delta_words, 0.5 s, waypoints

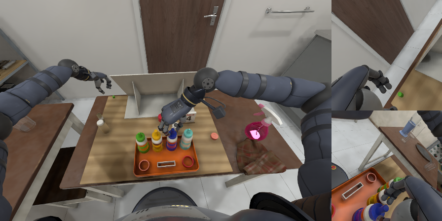R 28 413 243, 0 100 0, -93 0 -37, 28, tips 15 25 124, 24 68 125, 6 69 125, -10 41 62, -22 40 56. L -358 474 556, 0 100 0, -34 0 -94, 34, tips 15 -22 125, 23 -71 125, 6 -71 125, -10 -40 66, -22 -39 60. Base. Camera 585, 0 77 64, 100 0 0

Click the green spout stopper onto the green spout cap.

R right 25 up 37 away 17 tipnear 3 cw 9 tipleft 1t500500500i500500500m500501500r500500502l501500503 L right 7 down 28 away 24 tipaway 0 open 1t500500500i500500500m500500500r500500500l501500500 B500500500
